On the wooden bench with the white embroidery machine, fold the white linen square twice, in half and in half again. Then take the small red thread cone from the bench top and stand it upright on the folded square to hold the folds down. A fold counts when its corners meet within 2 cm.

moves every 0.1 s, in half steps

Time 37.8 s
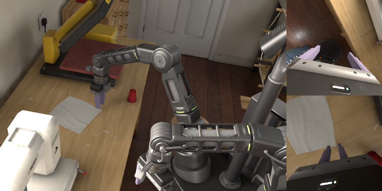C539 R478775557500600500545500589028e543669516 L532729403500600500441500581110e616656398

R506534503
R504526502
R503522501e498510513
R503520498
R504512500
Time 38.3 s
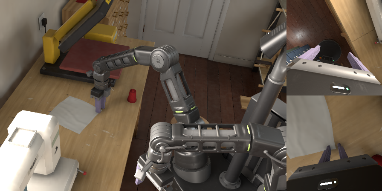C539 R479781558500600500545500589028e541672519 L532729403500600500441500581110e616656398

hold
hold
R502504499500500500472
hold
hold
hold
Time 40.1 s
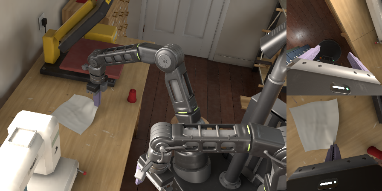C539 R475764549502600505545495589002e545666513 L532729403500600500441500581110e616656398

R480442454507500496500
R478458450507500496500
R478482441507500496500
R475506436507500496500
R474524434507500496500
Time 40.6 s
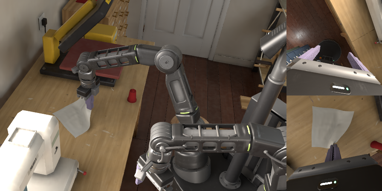C539 R468759533506599512545487588002e544666509 L532729403500600500441500581110e616656398

R476536438507500496500
R478540441508498498500
R479542447506498499500
R483544454503500498500
R485544462503500498500
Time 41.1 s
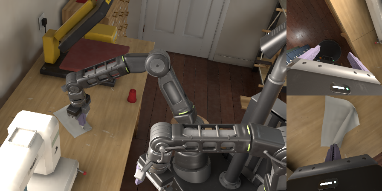C539 R461771518509598517544480588002e535671509 L532729403500600500441500581110e616656398

R491544473
R496542481503500501500
R499524491
hold
R503498501
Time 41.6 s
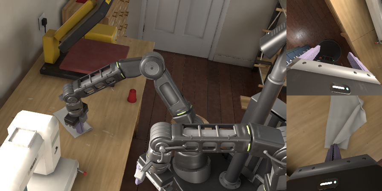C539 R460778515509598519544479587002e530674509 L532729403500600500441500581110e616656398

hold
hold
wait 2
R507486505502514499500
R512476509503528498500
R516472512503534498500
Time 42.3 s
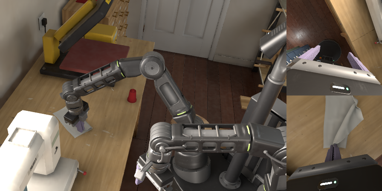C539 R461776516512597519552478582002e530674509 L532729403500600500441500581110e616656398

R518474511504534500500
R516474512504534500500
R519470512503532498500
R528448521498520504500
R535430528492506509500
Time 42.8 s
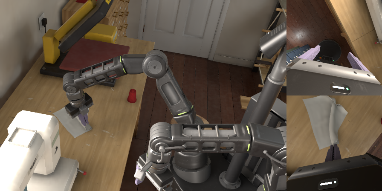C539 R466767520516597517573477564002e534671508 L531729403500600500441500581110e616656398

R527448519
R510482506498500501500
hold
R502500499
hold
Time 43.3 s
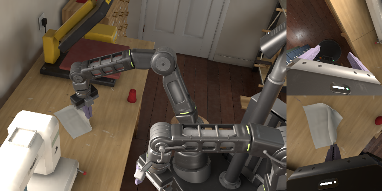C539 R469761523514598514574481564002e540667508 L531729403500600500441500581110e616656398

hold
hold
hold
R497484495500500504500
R489472488502500508500
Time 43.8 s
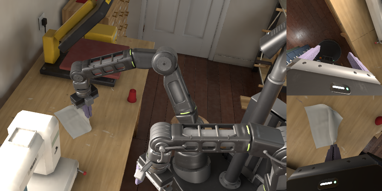C539 R468759522511598514575482564002e541667508 L531729403500600500441500581110e616656398

R478486478
R467510471501500502500
R462528466
R466532469499500503500e467524507
R482518480
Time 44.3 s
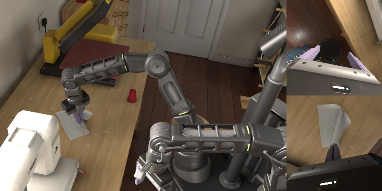C539 R459763515510598515575483564002e534671508 L531729403500600500441500581110e616656398

R497504495
hold
hold
hold
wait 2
R496506493501508502500
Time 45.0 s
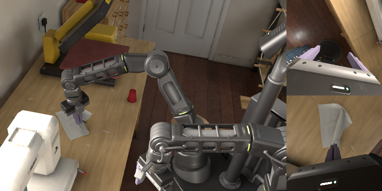C539 R459763514509598515575483564002e533671508 L532729403500600500441500581110e616656398

R490514487503516501500
R488518486503520501500
R487518485503518501500
R482528480503510501500
R481540479503504498500
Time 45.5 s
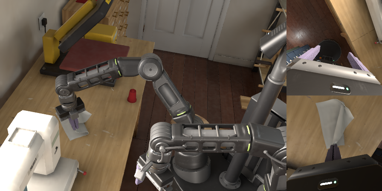C539 R454769510511598516583482552002e527676507 L532729403500600500441500581110e616656398

R483544482501502495500
R488542486501500495500
R495526491
hold
R504496500500500500500
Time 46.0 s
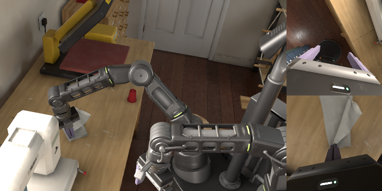C539 R451778507515597517583478552002e520682506 L532729403500600500441500581110e616656398

hold
hold
R504500491
R505500485
R505498488
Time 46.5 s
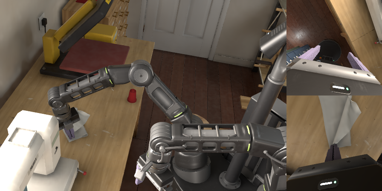C539 R452778506515597517583478552002e520682505 L532729403500600500441500581110e616656398

hold
hold
hold
R503498501500500500526
hold
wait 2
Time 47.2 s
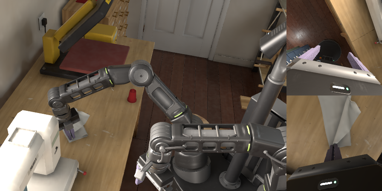C539 R452778505516597517583478552009e520682505 L532729403500600500441500581110e616656398

hold
hold
hold
hold
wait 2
R502474499500500504500
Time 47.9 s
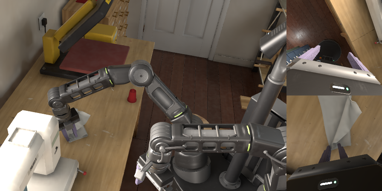C539 R452778505515597517583478552028e520682505 L532729403500600500441500581110e616656398

R500452500501502509500
R503452510500510512500
R508468523499518510500
R513482534497524506500
R516490539496530505500
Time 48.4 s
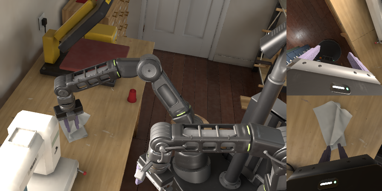C539 R453769511509599514591486539028e527676507 L532729403500600500441500581110e616656398

R519494542496532505500
R521494545494532506500
R519494545495532507500
R518496543497532506500
R517498538496532505500
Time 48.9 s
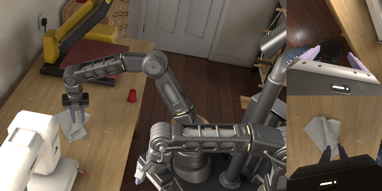C539 R458768523507600507599492509028e532673510 L532729403500600500441500581110e616656398

R516498537494530506500
R517500541495530507500
R519502545497528506500
R522506554497526506500
R527510563497524506500
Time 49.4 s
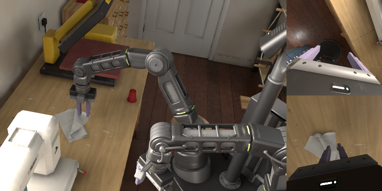C539 R462770534503600502599498484028e536671512 L532729403500600500441500581110e616656398

R525512559498520504500
R518510543498514504500
R511506524499508503500
hold
hold
hold
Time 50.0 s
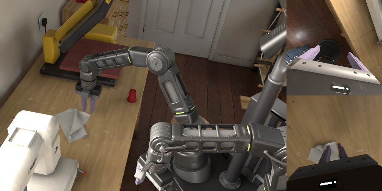C539 R465772544500600500596500473028e538671514 L532729403500600500441500581110e616656398

R504514502500504500500
R507530508500506500500
R507534508500506500500
R505528504e495508512
R504524502
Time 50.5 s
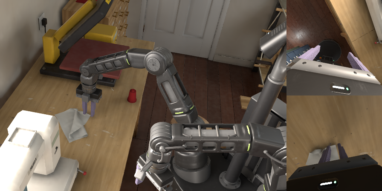C539 R466779545500600500595500469028e536673516 L532729403500600500441500581110e616656398

R503520501
R502510499
R503504498
hold
hold
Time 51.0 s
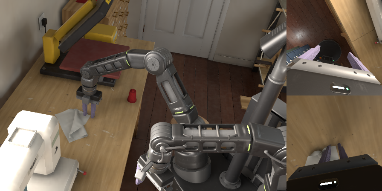C539 R466781546500600500595500469028e535674517 L532729403500600500441500581110e616656398

R502504499500500500472
hold
hold
hold
hold
R507504496
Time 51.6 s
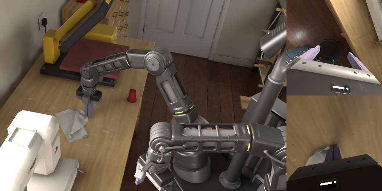C539 R466781546499600500595501469002e536674517 L532729403500600500441500581110e616656398

hold
hold
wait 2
R499484498501494497500
R490464499504488495500
R477446497508482498500
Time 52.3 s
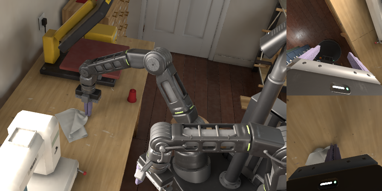C539 R465778546501600502596500473002e535674516 L532729403500600500441500581110e616656398

R469440495508476498500
R462438494510474497500
R460442495510474497500
R458450494512472500500
R455462494513472499500
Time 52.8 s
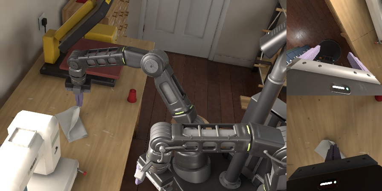C539 R454763545501599511600499498002e532674513 L532729403500600500441500581110e616656398

R448484493513472499500
R440504493512470497500
R439520494512470497500
R440528493512470497500
R448532493512470497500
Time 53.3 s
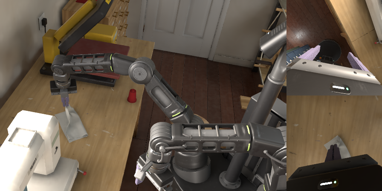C539 R437765543500597523597494525002e520685511 L531729403500600500441500581110e616656398

R453532495511472498500
R460534495508478498500
R467536496507482496500
R476536498505488497500
R485532497503492501500
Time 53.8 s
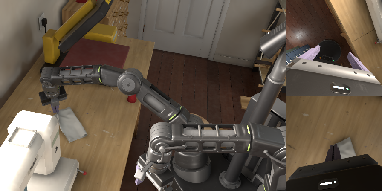C539 R427775542499596529590488543002e511696509 L532729403500600500441500581110e616656398

R495518499
hold
hold
hold
R502498499500500500534
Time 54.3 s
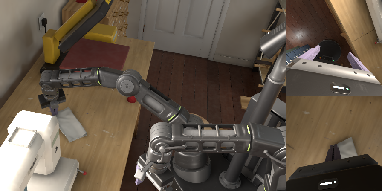C539 R426778541497595530589489544002e510697509 L532729403500600500441500581110e616656398

hold
hold
R504496500
hold
hold
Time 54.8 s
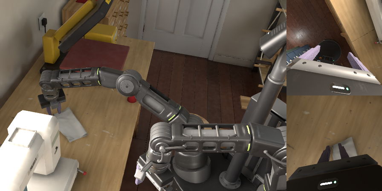C539 R426778541497595530589489544036e510697508 L532729403500600500441500581110e616656398

hold
hold
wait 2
R505472493501500502500e506490503
R509450483502502503500
R516454479500512504500
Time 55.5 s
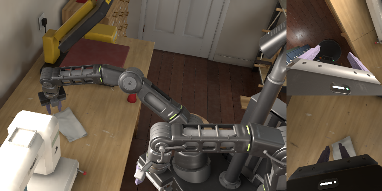C539 R427771539496595531590490543036e512694509 L532729403500600500441500581110e616656398

R519472477496520505500
R519484480493528504500
R519490485493534504500
R520494482493534504500
R523496480493534504500
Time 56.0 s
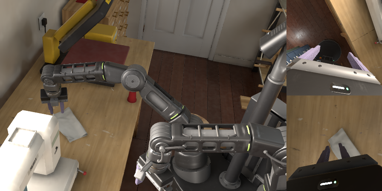C539 R431768534500597525599496516036e514690507 L532729403500600500441500581110e616656398

R526496478493534504500
R525494476493534504500
R525494476493534504500
R524496477493534504500
R525496479493534504500
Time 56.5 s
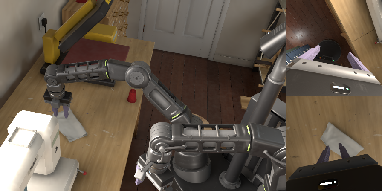C539 R437768528503598518599500483036e518685507 L532729403500600500441500581110e616656398

R523494480493534504500
R523496480493534504500
R521496481493534504500
R520498482493534504500
R518498483493534504500
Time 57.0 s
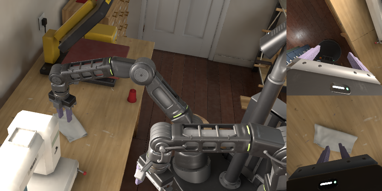C539 R443767522504599511588501452036e522681507 L532729403500600500441500581110e616656398

R520498482491534505500
R520496482492534507500
R525498479494532506500
R531500473495530503500
R539504464495530503500
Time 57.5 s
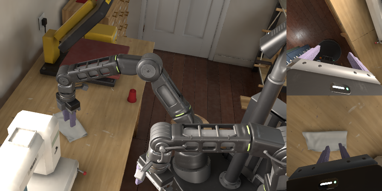C539 R449768516502600504568501427036e527675507 L532729403500600500441500581110e616656398

R544506456493528504500
R540508461495524503500
R528506472497518502500
R515504487498510501500
hold
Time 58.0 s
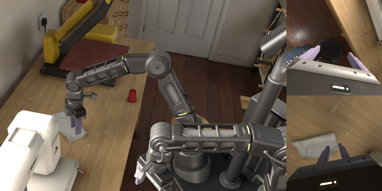C539 R456770509500600500555500416036e534669506 L532729403500600500441500581110e616656398

hold
hold
R508518498
R510538494500502500500
R509540495e492508509
R507534496
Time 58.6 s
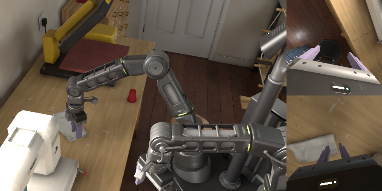C539 R457777508501600500554500416036e533671506 L532729403500600500441500581110e616656398

R506528499
R503522498
R502512499
hold
hold
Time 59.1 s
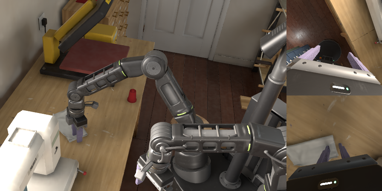C539 R458781508500600501554500416036e531672507 L532729403500600500441500581110e616656398

R503502501498500501464
hold
hold
R503502498
hold
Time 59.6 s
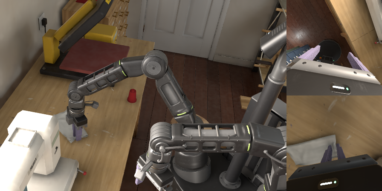C539 R457781508499600500554501416014e532672507 L532729403500600500441500581110e616656398

hold
hold
hold
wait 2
R500486504
R496470514497500502500
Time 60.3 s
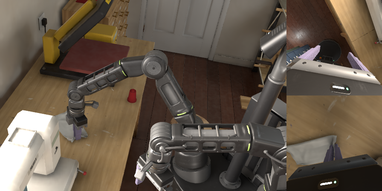C539 R457780508500600500554500416007e532672507 L532729403500600500441500581110e616656398

R485454530495500503500
R475448540495498503500
R468446548496498505500
R463448556496500505500
R463456556496500505500
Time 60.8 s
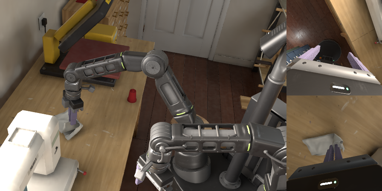C539 R449767520496600495555498416007e532673509 L532729403500600500441500581110e616656398

R465470555496498505500
R469496550496498505500
R473522545496500505500
R474536543496500505500
R475538540494500506500
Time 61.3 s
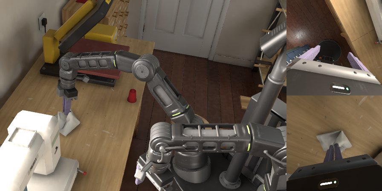C539 R440769534493599491556496417007e524682514 L532729403500600500441500581110e616656398

R479536535494500506500
R482532529497498506500
R487524521499498505500
R492514514498500504500
R497506506
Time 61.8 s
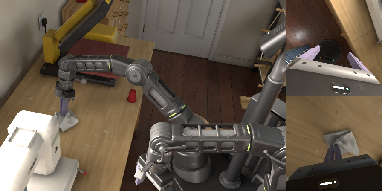C539 R435777541489599487556495418007e519691518 L532729403500600500441500581110e616656398

hold
R503498501
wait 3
R503498498500500500523
hold
hold
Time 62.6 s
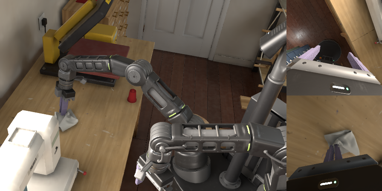C539 R435777541489598487556495418007e519691519 L532729403500600500441500581110e616656398

hold
hold
hold
hold
hold
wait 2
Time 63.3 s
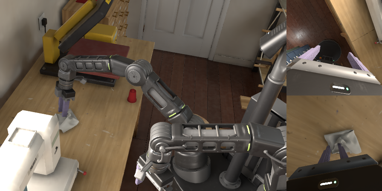C539 R435777541489598487556495418030e519691519 L532729403500600500441500581110e616656398

R504470502
R506446503500498500500
R506448494501488502500
R502466487503478501500
R500482484504472500500
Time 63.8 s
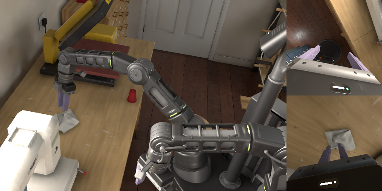C539 R435767540490599487566496425030e520689517 L532729403500600500441500581110e616656398

R498490485504468500500
R497492483503466501500
R498494480504464500500
R498494480505464501500e495508499
R499496478504464500500e496508500
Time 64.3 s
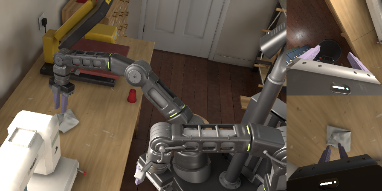C539 R434766535494599489587499450030e518690516 L532729403500600500441500581110e616656398

R500496479504466500500e493506495
R498496480503466501500
R498496480503466501500
R498494480505466501500
R499496482505466501500
